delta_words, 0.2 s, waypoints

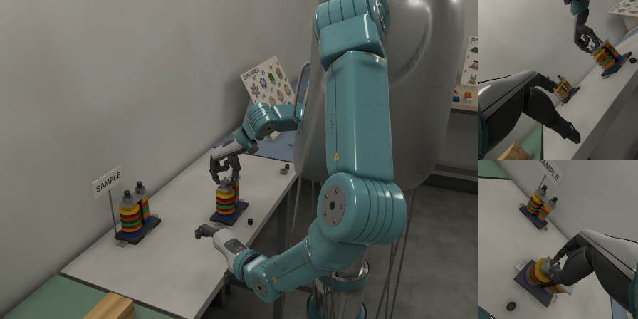R -42 585 1063, 0 100 0, -94 0 33, 16, tips 11 25 124, 16 66 126, 6 45 63. L -57 628 782, -41 77 49, 49 64 -59, 96, tips 15 12 123, 21 -106 124, 4 -106 125. Base. Camera 710, 0 44 90, 100 0 0

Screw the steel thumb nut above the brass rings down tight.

R right 1 open 6t503496500i500506500m500498505 L right 0 ccw 1 B500500500
